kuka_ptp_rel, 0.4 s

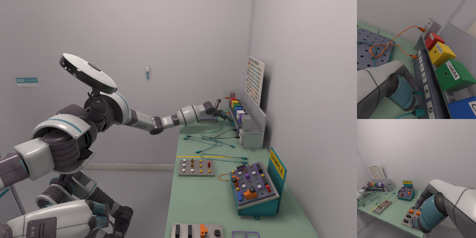R joints 118 118 -68 110 149 -73 -5, 397 -534 407, -6 70 -71, 97 21 13, 13, tips 22 34 153, 23 81 155, 8 54 93. L joints 54 49 7 72 20 -58 109, 821 838 54, 83 -6 -56, 12 -95 29, 1, tips 22 -44 152, 25 -75 155, 9 -55 78. Torso joints 391. Base. Camera 654 -846 786, -15 91 -40, 99 15 -4

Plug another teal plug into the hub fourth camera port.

R: GRIP(13.1)
L: GRIP(4.4)
L: SET_thumb({thumb_x -0.3, thumb_y 3.5, thumb_z 0.1})
L: SET_index({index_x -0.3, index_y -3.0, index_z -0.5})
